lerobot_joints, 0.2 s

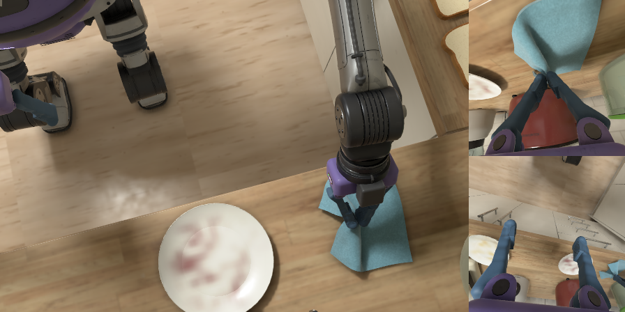R joints 113 4 -89 80 -68 96 -103, 443 40 1098, 0 0 -100, 0 100 0, 100. L joints -62 131 42 66 116 -46 3, 673 481 975, 50 -3 -87, 5 100 0, 1. Torso joints 197. Camera 713 277 1787, -21 6 -98, 26 97 0
{"right_j1.pos": 113.0, "right_j2.pos": 4.2, "right_j3.pos": -89.1, "right_j4.pos": 79.9, "right_j5.pos": -67.7, "right_j6.pos": 96.4, "right_j7.pos": -102.9, "right_grip.pos": 100, "left_j1.pos": -61.8, "left_j2.pos": 131.2, "left_j3.pos": 42.1, "left_j4.pos": 65.7, "left_j5.pos": 116.2, "left_j6.pos": -45.8, "left_j7.pos": 3.3, "left_grip.pos": 1, "t1.pos": 196.6}

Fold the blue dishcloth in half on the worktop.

{"right_j1.pos": 113.1, "right_j2.pos": 4.2, "right_j3.pos": -89.0, "right_j4.pos": 79.8, "right_j5.pos": -67.7, "right_j6.pos": 96.5, "right_j7.pos": -103.0, "right_grip.pos": 100, "left_j1.pos": -63.5, "left_j2.pos": 130.2, "left_j3.pos": 43.5, "left_j4.pos": 61.8, "left_j5.pos": 119.4, "left_j6.pos": -47.1, "left_j7.pos": -4.0, "left_grip.pos": 3, "t1.pos": 195.8}
